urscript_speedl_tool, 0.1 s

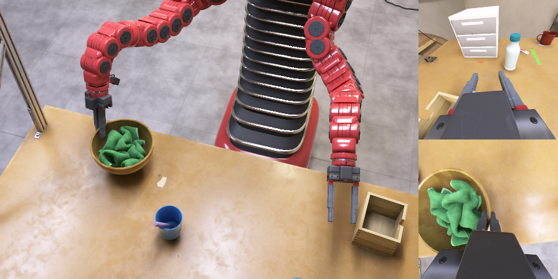R -352 1315 991, -5 91 -41, -81 21 55, 7. L 347 1231 641, -8 42 -90, -100 0 9, 48. Camera 1409, 0 81 59, 100 0 0

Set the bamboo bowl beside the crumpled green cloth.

speedl(in_tool([-0.051, -0.195, 0.011, 0.15, -0.03, -0.31]), a=5) # right
rq_move(255) # right
speedl(in_tool([0.000, 0.004, 0.000, 0.00, 0.00, 0.00]), a=5) # left
rq_move(102) # left
